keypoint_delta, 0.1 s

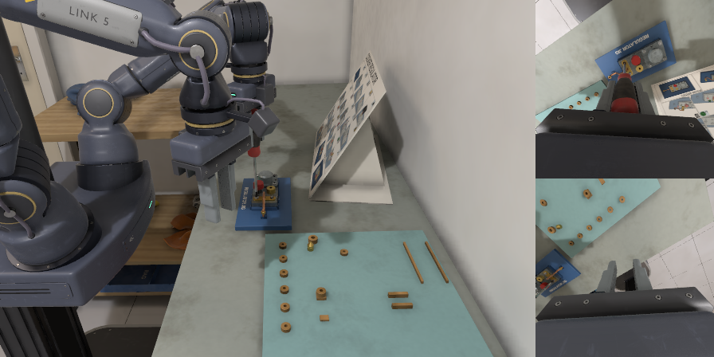R -79 304 487, 0 100 0, -51 0 -86, 26. L -41 318 776, 1 100 0, 56 -1 83, 29. Base. Camera 1350, -2 47 88, 100 4 0

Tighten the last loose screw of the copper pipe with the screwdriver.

R500500500 L502496502480500477517499519 B500500500
